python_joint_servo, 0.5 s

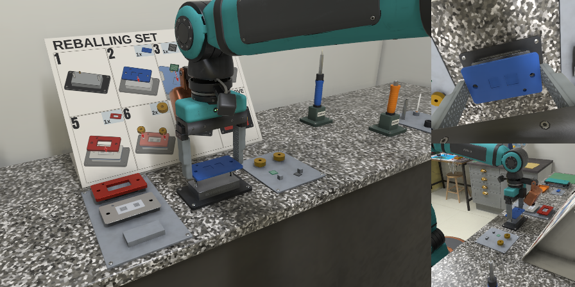R joints -24 -1 101 0 80 7, 594 233 963, 0 0 -100, -28 96 0, 92. Camera 81 338 1228, 90 -19 -40, -22 -97 -3
arm.servo_j([-0.413, -0.025, 1.764, 0.000, 1.397, 0.129])
arm.gripper.move(0.092)

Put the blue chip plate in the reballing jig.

arm.servo_j([-0.413, -0.020, 1.776, 0.002, 1.380, 0.129])
arm.gripper.move(0.082)
